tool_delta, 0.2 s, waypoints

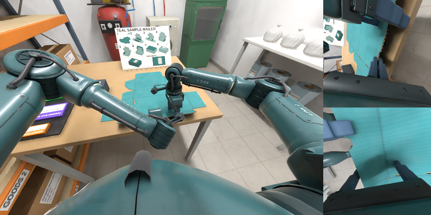R 56 412 355, 3 99 -15, -21 15 97, 96. L -34 391 305, -17 64 75, 13 77 -62, 3. Base. Camera 435, 0 72 69, 100 0 0

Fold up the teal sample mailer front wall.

R500497509505500499499 L500501502499500499498 B500500500
